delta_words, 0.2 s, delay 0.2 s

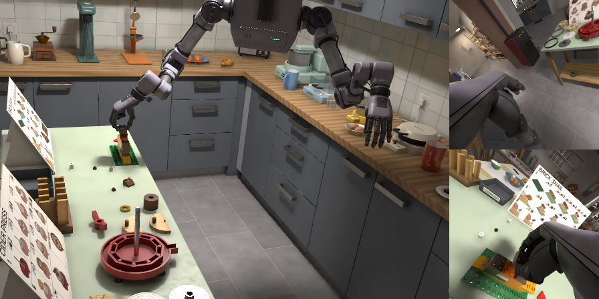R -346 753 1847, 0 100 0, -95 0 -31, 25, tips 15 27 124, 22 67 125, 5 67 125, -12 42 56, -27 39 52. L 538 551 1476, 0 100 0, 16 0 99, 96, tips 15 12 123, 26 -105 124, 5 -106 125, -16 -106 122, -40 -102 103. Base. Camera 1730, 4 40 92, 99 -10 0

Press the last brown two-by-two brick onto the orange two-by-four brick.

R right 7 down 7 near 3 tipaway 0 close 15t505538482i498478492m500479491r500500500l500501499 L right 0 B500500500
